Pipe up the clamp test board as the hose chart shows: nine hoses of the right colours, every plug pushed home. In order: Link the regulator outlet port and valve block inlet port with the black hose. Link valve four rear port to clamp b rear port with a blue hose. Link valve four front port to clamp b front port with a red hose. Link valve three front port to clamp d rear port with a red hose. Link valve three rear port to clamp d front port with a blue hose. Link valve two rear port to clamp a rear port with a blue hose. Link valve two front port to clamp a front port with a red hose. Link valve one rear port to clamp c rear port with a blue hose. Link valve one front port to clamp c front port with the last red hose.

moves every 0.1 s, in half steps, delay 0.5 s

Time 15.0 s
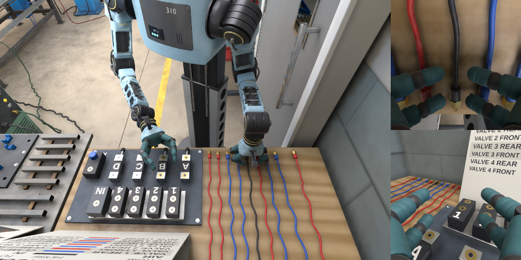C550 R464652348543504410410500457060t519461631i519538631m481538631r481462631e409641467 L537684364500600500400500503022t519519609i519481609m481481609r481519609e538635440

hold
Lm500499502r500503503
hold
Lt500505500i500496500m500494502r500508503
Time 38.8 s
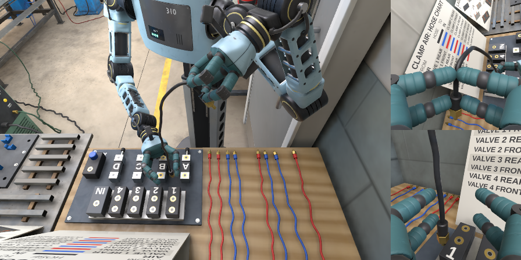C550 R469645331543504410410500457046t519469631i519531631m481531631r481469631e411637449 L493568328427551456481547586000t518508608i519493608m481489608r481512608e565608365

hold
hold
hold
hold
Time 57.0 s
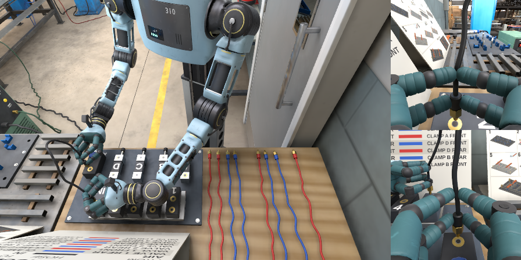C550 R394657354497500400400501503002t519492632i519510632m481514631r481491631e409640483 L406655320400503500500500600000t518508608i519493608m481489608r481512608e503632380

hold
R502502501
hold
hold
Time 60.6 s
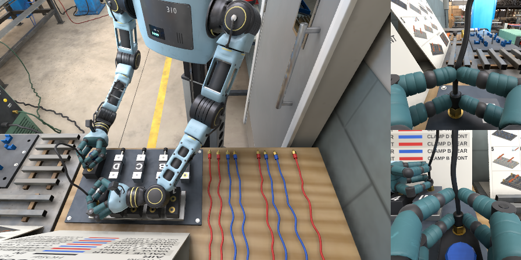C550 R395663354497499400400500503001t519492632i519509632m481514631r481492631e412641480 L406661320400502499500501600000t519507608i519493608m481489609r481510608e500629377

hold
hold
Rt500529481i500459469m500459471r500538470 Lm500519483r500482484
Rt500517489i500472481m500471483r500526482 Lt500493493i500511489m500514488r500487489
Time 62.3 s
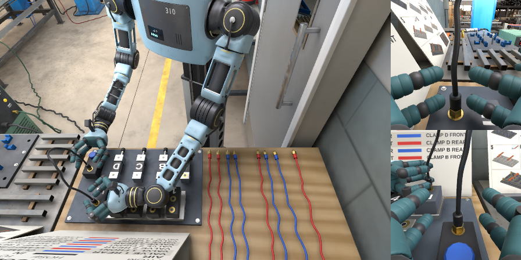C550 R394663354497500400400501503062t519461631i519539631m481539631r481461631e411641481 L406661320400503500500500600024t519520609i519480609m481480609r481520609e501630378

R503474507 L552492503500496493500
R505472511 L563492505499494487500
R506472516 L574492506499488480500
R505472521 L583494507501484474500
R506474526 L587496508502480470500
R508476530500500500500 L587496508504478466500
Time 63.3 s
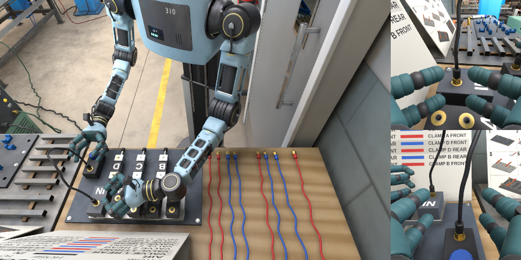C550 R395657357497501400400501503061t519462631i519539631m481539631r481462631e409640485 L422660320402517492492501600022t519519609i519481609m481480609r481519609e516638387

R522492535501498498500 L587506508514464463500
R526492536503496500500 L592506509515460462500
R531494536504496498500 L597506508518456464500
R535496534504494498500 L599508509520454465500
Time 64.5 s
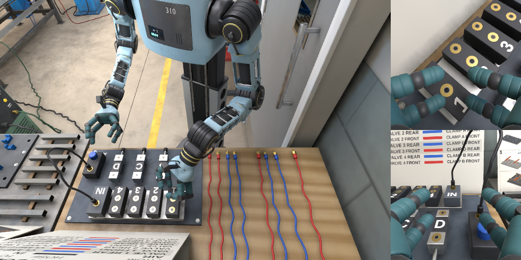C550 R407652373502507400400503498061t519462631i519539631m481539631r481462631e409634502 L470663324450574456434501575022t519519609i519481609m481480609r481519609e540641408

R606504502507482500500 L598508566535450485500
R617504494506480499500e491512471 L595510577536452487500
R630502486504476501500e486520454 L588512587540456489500
R635498478503472500500e485524438 L581516594540462492500
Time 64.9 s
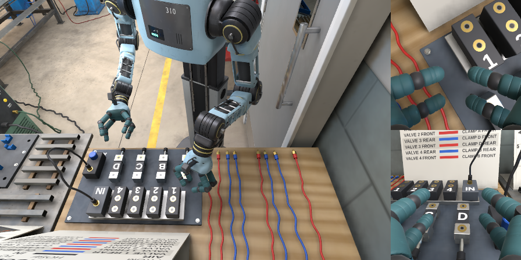C550 R419653377508511401400505492061t519462631i519539631m481539631r481462631e410632506 L488664329474586457414500552022t519519609i519481609m481480609r481519609e539641415

R641496474497468500500e489528429 L565524595542470493500
R637494472493464500500e492526421 L553530591541476494500
R625492476487464501500e495522423 L538538578535484495500
R605490479484466501500 L525544562527490497500
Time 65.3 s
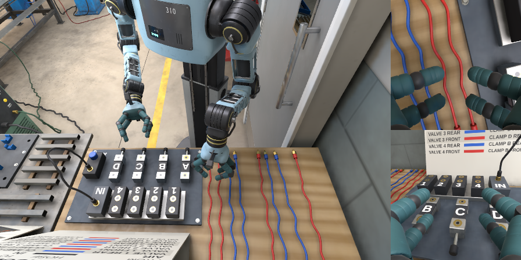C550 R438654376518515403402505483061t519462631i519539631m481539631r481462631e411633504 L505666341491595469403499525022t519519609i519481609m481480609r481519609e538641422

R582490484483472500500 L513546541518496498500
R560490491486476500500 L505542523
R535494495 L502528511
R516496499496492499500 L501514506503500500500
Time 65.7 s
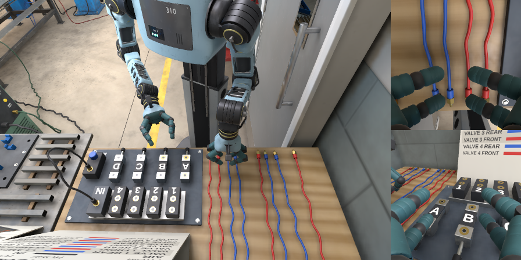C550 R459653373532514406405505468061t519462631i519539631m481539631r481462631e411638494 L515669355498599487400499508022t519519609i519481609m481480609r481519609e538639431

hold
hold
hold
hold
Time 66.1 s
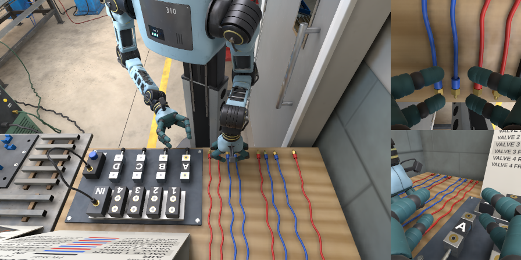C550 R476651369548505413413500452061t519462631i519539631m481539631r481462631e412641484 L519677363500600499400500503022t519519609i519481609m481480609r481519609e538637436

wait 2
R499500502 L497500500
hold
L497500500
hold
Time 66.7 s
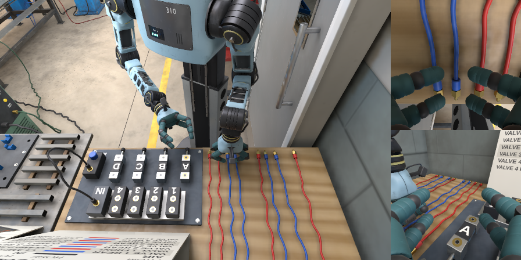C550 R477651369550504414414500450061t519462631i519539631m481539631r481462631e411641482 L519678363500600500400500503022t519519609i519481609m481480609r481519609e538637436

hold
L499504504t500498499i500502499m500503499r500498499
L498512506500498500500t500494496i500509495m500509495r500491495
L500524507t500497499i500504498m500504498r500496498
L500532507t500493496i500510494m500510494r500490494
L499532504t500500501i500501501m500501501r500499501
L499528504t500502502i500497503m500497503r500503503
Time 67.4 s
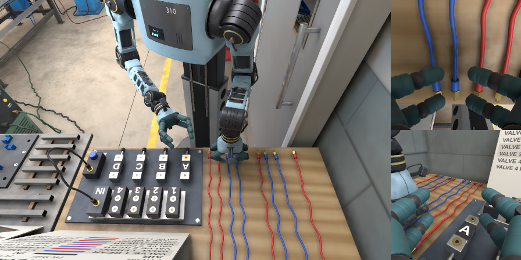C550 R477651369550504414414500450061t519462631i519539631m481539631r481462631e411641482 L519678363500600500400500503022t519519609i519481609m481480609r481519609e538637436

L499524502e507498505
L499520502
L502514501
L502512501
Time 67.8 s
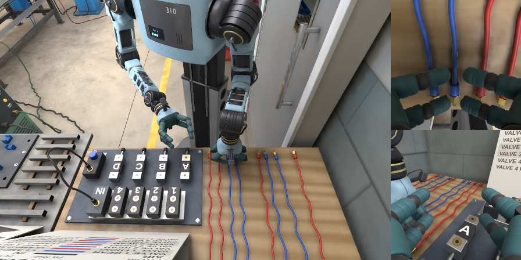C550 R477651369550504414414500450061t519462631i519539631m481539631r481462631e411641482 L519682364500600500400500503008t519513606i519489605m481489605r481511605e538636437

L504510501
R500500500 L503512500r500502502
Lm500498502
Lm500497503r500503503
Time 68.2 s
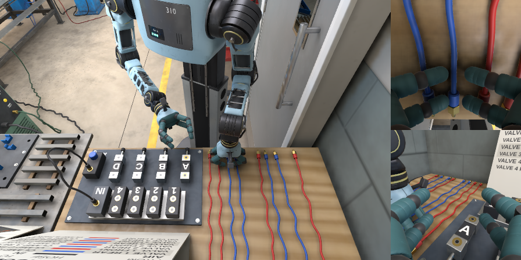C550 R477651369550504414414500450061t519462631i519539631m481539631r481462631e411641482 L518686364500600500400500503015t519516609i519485608m481485608r481515608e538636438

hold
Lm500496504
Lr500504504
Lm500496505
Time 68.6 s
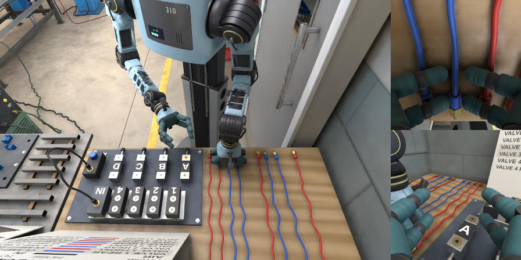C550 R477651369550503414414500450061t519462631i519539631m481539631r481462631e411641482 L519687364500600500400500503016t519516609i519484609m481486607r481515607e538636438

Lt500506500i500493500m500488504r500512504
Lm500486505r500513505
Lm500485504r500514504
L502510501m500488503r500511503
Lr500509503
Lt500501501i500499501m500493504
Lt500501501r500506504
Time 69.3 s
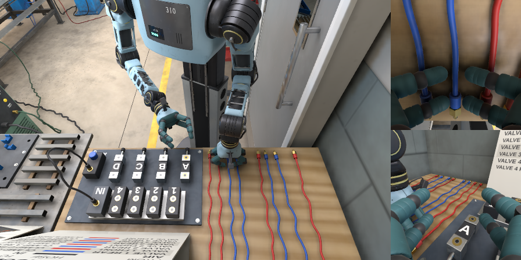C550 R477651369550503414414500450061t519462631i519539631m481539631r481462631e411641482 L519687364500600501400500503018t519517609i519483609m481485607r481516608e538636437

Lm500494504
hold
Lt500502501i500499501r500505504
Lt500496501i500504501m500502503r500498503
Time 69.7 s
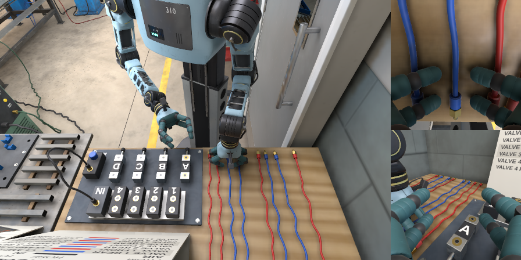C550 R477651369550503414414500450061t519462631i519539631m481539631r481462631e411641482 L519687364500600500400500503027t519522608i519478608m481476609r481524609e538636438

Lm500504501r500496501
Lt500495500i500505500m500505500r500495500
Lt500495500i500505500m500505500r500495500
Lt500495500i500505500m500505500r500495500
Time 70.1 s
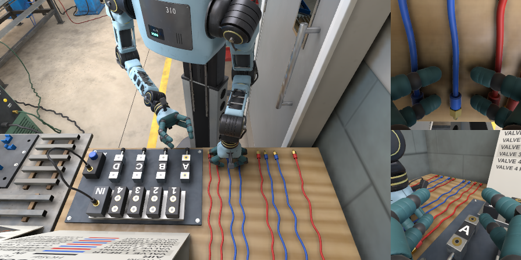C550 R477651369550503414414500450061t519462631i519539631m481539631r481462631e411641482 L519687364500600500400500503028t519522609i519478609m481475609r481525609e538636438

Lt500495500i500505500m500505500r500495500
Lt500496501i500504501
Lt500496501i500504501m500504501r500496501
Lt500496501i500504501m500504501r500496501
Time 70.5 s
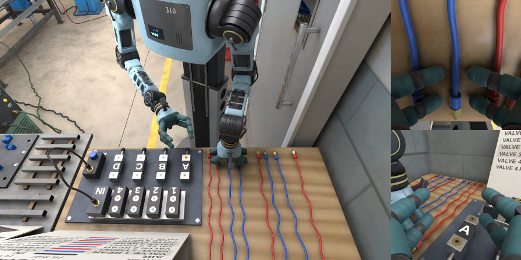C550 R477651369550503414414500450061t519462631i519539631m481539631r481462631e411641482 L519687364500600500400500503021t519519609i519481609m481477609r481523609e538636438

Lt500496501i500504501m500504501r500496501
Lt500496501i500504501m500504501r500496501
Lt500496501i500504501m500499501r500501501
Lt500497498i500505497m500504498r500496498
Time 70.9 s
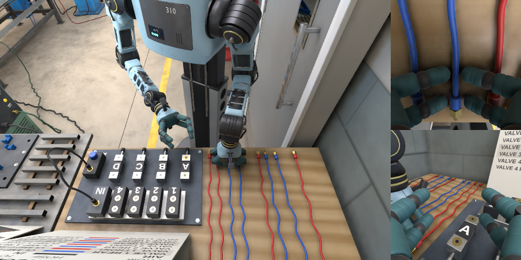C550 R477651369550503414414500450061t519462631i519539631m481539631r481462631e411641482 L519687364500600500400500503010t519513608i519487608m481483608r481517608e538636438

Lt500494495i500510493m500509494r500491494
Lt500492493i500513489m500513490r500487490
Li500513491
Lm500512492r500488492
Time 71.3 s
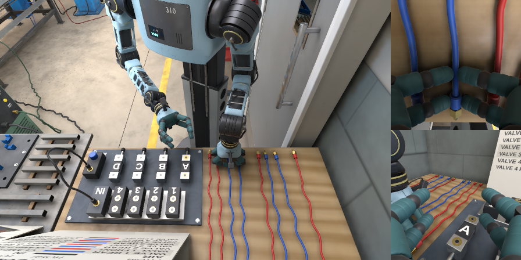C550 R477651369550503414414500450061t519462631i519539631m481539631r481462631e411641482 L519687364500600500400500503002t518508609i519490609m481487609r481513609e538636438

hold
hold
hold
hold
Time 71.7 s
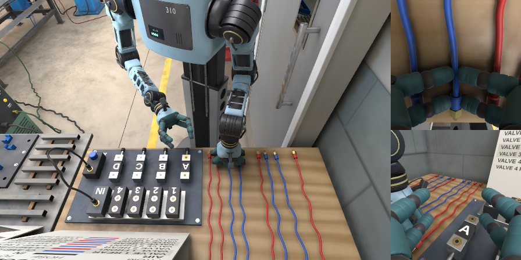C550 R477651369550503414414500450061t519462631i519539631m481539631r481462631e411641482 L519687364500600500400500503001t518508608i519491608m481488608r481512608e538636438

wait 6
L501488496
L499468487499500502500
L497446466494500501500m500511492
L494432447490502500500
L491422423483506500500
L493416407476508503500
L497408397468512504500e506518419
L501404395464514506500e512512420
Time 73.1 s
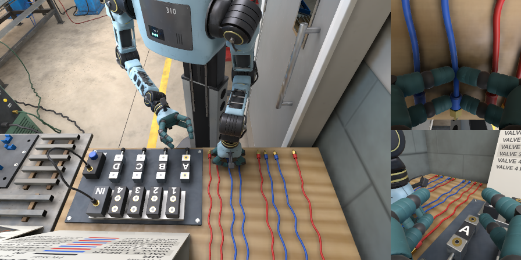C550 R477651369550504414414500450061t519462631i519539631m481539631r481462631e411641482 L519686364500600500400500503001t518508608i519491608m481489608r481512608e538636437

L506398401461516507500
L511394408458518507500
L516390416458520507500
L520388423457522509500
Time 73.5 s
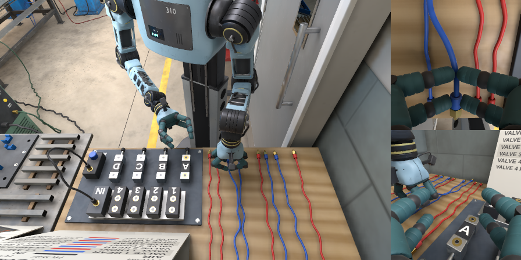C550 R477651369550504414414500450061t519462631i519539631m481539631r481462631e411641482 L517671350498599489400499506001t518508609i519491608m481489608r481512608e537640427

L522384430457526509500
L527384438458528507500e521490446
L527382448459528506500e524488446
L527386458460528504500e524486448
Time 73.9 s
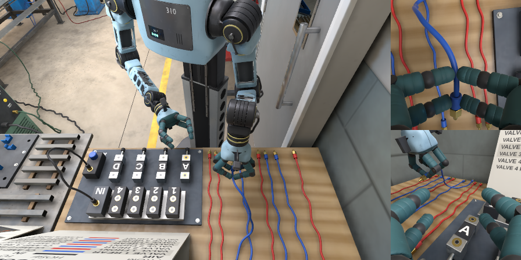C550 R477651369550504414414500450061t519462631i519539631m481539631r481462631e411641482 L518654332492594467401498516001t518508609i519491608m481489608r481512608e539642414

L524396470463528503500e528484456
L521408478467526501500e544480465
L518418485471524499500e546478473
L516426492475522497500e548476477
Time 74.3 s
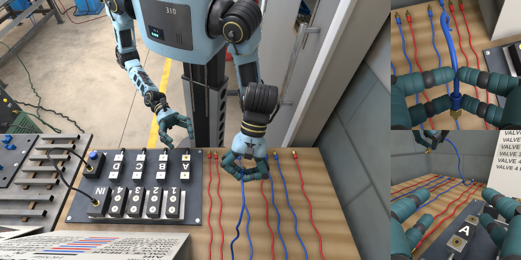C550 R477651369550504414414500450061t519462631i519539631m481539631r481462631e411641482 L521636320483585450404498529001t518508609i519491608m481489608r481512608e541641404

L512428496477522498500e546474483
L509430501477524498500e537478482
L507430505476526495500
L504430508475526494500
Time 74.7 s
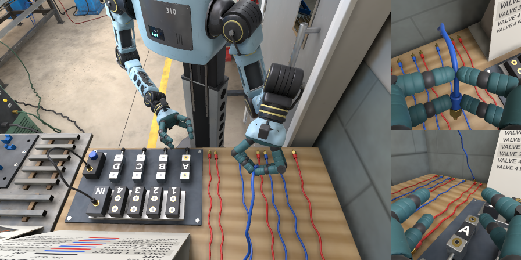C550 R477651369550504414414500450061t519462631i519539631m481539631r481462631e411641482 L526616313471571436411505546001t518508609i519491608m481489608r481512608e546638395

L501428513473530493500e532476483
L496424519471534492500e536474487
L490420527469538492500e530474482
L485420536467542491500
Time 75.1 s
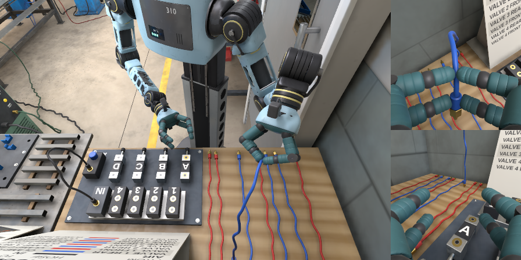C550 R477651369550504414414500450061t519462631i519539631m481539631r481462631e411641482 L528604312463562431419513556000t518508609i519491608m481489608r481512608e555634392

L476424542466544493500
L468432546467546494500e511482481
L461442548469546495500e516482492
L457450550472546498500e513486492
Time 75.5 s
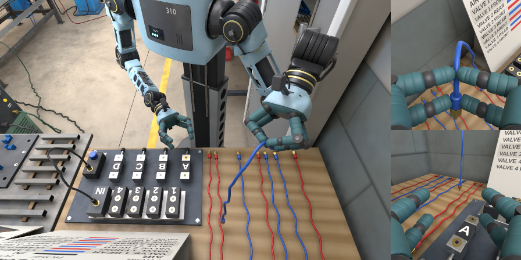C550 R477651369550504414414500450061t519462631i519539631m481539631r481462631e411641482 L528593313454555430429525566000t518508608i519492608m481489608r481512608e559630388

L455458549474544499500e501492488
L454464548477542501500
L454470544480538503500
L454476541483536503500
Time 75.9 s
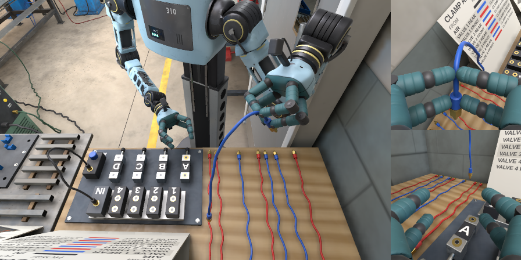C550 R477651369550504414414500450061t519462631i519539631m481539631r481462631e411641482 L523579321437543435451543576000t518508608i519492608m481489608r481512608e562626384

L457482536485532504500
L461484534487530505500
L466486530489524505500
L469488527492522504500
